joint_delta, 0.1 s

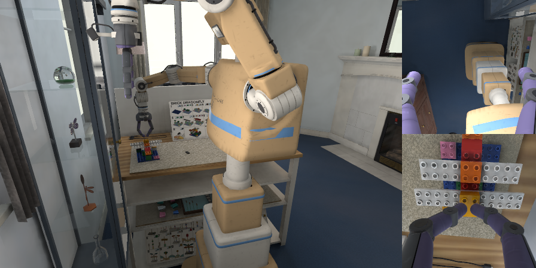R joints 89 61 -106 67 -74 6 92, 383 -543 145, 0 0 -100, 100 8 0, 3, tips 0 -11 146, 0 9 147. L joints 154 -5 -144 64 -85 77 -140, 397 182 546, 4 0 -100, 0 -100 0, 126, tips 0 75 146, 0 -74 147. Torso joints 583. Base. Camera 358 802 641, -22 -91 -35, -97 24 -1

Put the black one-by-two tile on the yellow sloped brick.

R504499500498495501498501t500500500i500500500 B500500500
